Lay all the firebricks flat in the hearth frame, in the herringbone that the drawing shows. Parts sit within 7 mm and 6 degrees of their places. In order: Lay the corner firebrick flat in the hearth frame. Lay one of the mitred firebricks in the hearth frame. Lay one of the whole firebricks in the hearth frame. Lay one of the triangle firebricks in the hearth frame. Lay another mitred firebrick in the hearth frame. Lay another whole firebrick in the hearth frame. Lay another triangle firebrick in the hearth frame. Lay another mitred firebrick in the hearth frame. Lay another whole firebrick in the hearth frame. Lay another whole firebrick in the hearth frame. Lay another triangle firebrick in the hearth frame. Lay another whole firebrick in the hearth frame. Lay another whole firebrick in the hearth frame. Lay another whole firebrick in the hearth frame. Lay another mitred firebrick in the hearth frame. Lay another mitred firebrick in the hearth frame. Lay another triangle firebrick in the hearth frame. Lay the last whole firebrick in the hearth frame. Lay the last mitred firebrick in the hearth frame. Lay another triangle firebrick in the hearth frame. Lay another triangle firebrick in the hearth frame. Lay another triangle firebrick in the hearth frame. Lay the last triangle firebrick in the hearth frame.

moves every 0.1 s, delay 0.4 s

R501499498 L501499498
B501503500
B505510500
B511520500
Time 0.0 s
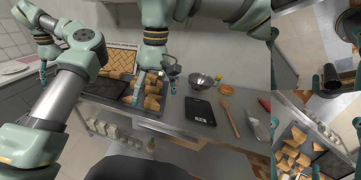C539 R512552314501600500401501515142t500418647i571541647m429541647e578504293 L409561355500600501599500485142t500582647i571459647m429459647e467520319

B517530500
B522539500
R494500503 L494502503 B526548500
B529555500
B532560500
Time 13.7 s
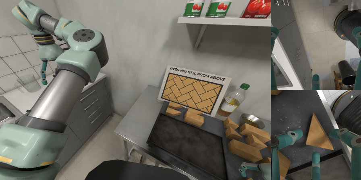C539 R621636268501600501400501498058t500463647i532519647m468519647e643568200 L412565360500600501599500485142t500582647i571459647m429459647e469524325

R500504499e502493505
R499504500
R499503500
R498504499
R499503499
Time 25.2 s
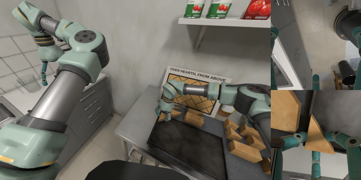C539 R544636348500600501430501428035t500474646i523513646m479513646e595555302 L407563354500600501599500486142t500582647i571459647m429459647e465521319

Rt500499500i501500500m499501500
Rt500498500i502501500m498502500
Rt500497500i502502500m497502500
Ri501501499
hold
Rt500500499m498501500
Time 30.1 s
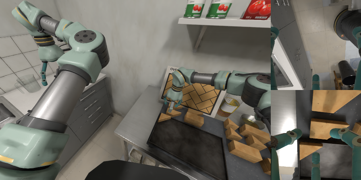C539 R557625358499600500564501424062t500461646i534519647m467520646e595545301 L407563354500600501599500486142t500582647i571459647m429459647e465521319

R508498506500472500500t500499500
R508498507500473500500m499500500
R509498506500473500500t500499500
R508499506501473500500t500499500i501501500
R508499506501472500500t500499500m499501500
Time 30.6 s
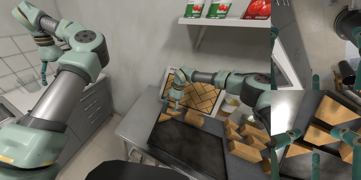C539 R561625361499600499587501451065t500460646i535520647m465521646e594545302 L407563354500600501599500486142t500582647i571459647m429459647e465521319

R508499506501472500500t500498500i501501500
R508499506500472500500t500499500m499501500
R508499506500473499500t500499500i501501500m498501500
R508499506500473499500t500499500
R508499506500473500500i502501500
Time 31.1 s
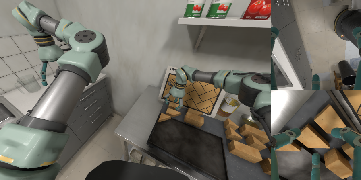C539 R564625364499600499599501484067t500458646i536521647m464521646e593546302 L407563354500600501599500486142t500582647i571459647m429459647e465521319

R508499506500473500500t500499500
R509498506500472500500t500498500
R508499506500472500500m499500500
R509499506500472500500i501500500m499501500
R508500506500473500500
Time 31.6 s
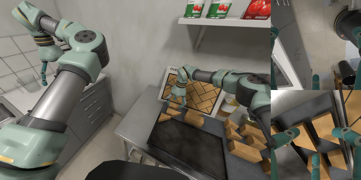C539 R568625367500600499597501523071t500457646i537522646m462522646e591546303 L407563354500600501599500486142t500582647i571459647m429459647e465521319

R508500506500473500500t500499500i501501500m498501500
R508499506501473500500
R508499506501473500500i501501500
R507502505501474500500
R506506504500476499500i501500500
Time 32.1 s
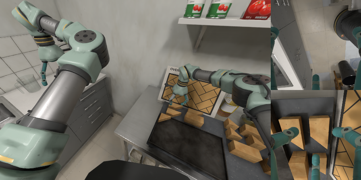C539 R571625370500600499583501555073t500455646i538522646m462522646e589548305 L407563354500600501599500486142t500582647i571459647m429459647e465521319

R505513502500480499500
R503517500500484499500
R502517499500488500500
R500513499500492500500
R500508498
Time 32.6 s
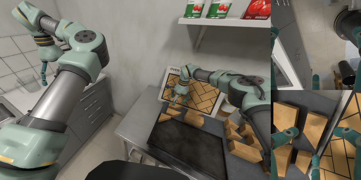C539 R574626373500600499563500578075t500454646i539523646m460523646e587549305 L407563354500600501599500486142t500582647i571459647m429459647e465521319

hold
hold
hold
hold
hold
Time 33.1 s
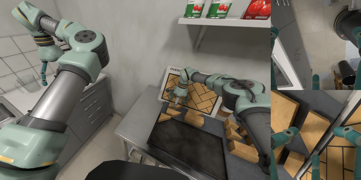C539 R575632374501600499549501587075t500454646i540523646m460523646e585554306 L407563354500600501599500486142t500582647i571459647m429459647e465521319

hold
R499498497
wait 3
R500499497
R500501497501499500500
R500503497
R500505497500498500500
R500505497
R500505497
R499505497
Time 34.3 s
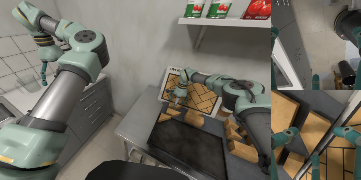C539 R574632374501600499549500587075t500454646i540523646m460523646e586554306 L407563354500600501599500486142t500582647i571459647m429459647e465521319

R499505497
R499505496
hold
R500502496
R500500497
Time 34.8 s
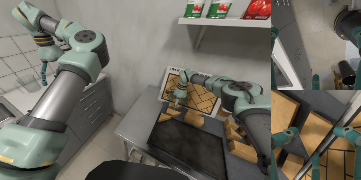C539 R575635374501600499548501588075t500454646i540523646m460523646e585556306 L407563354500600501599500486142t500582647i571459647m429459647e465521319

hold
hold
hold
Rt500505500i496498500m504498500
hold
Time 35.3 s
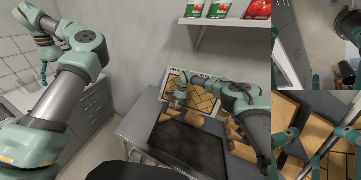C539 R574636373501600499548501588075t500454646i540523646m460523646e586556306 L407563354500600501599500486142t500582647i571459647m429459647e465521319

Rt500505500i496498500m504498500
Rt500505500i496497500m504497500
Rt500499500i496497500m499500500
Rt500499500i496497500m499500500
Ri496497500
Rt500503500i498498500m503498500
Rt500508499i494496499m508495499
Rt500512498i490493497m513492497
Ri489492496
